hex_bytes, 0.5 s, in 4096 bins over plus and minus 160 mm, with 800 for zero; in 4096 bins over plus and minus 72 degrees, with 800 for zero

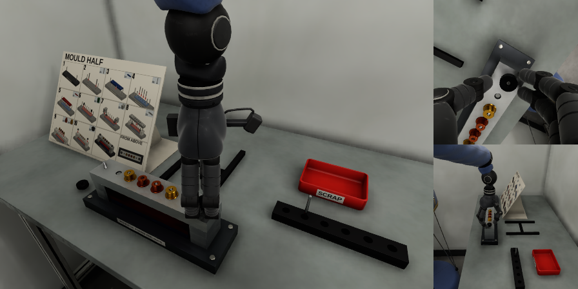R -23 305 315, 0 100 0, -5 0 -100, 38, tips 0 -31 176, 15 29 178, -15 30 178. Base. Camera 435, 0 54 84, 100 1 0

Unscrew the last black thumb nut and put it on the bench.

82180A8078027FEDC2BF6800800800800800800800800800800800800
